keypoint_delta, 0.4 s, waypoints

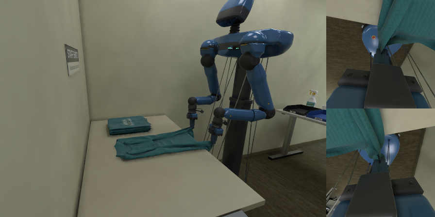R 262 533 1339, 4 99 -12, -34 13 93, 4. L 363 532 1067, -4 99 12, -34 -13 93, 3. Base. Camera 571, 1 27 96, 100 -3 0

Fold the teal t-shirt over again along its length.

R507497489507493478505499486 L498497511493493522495499514 B500500500
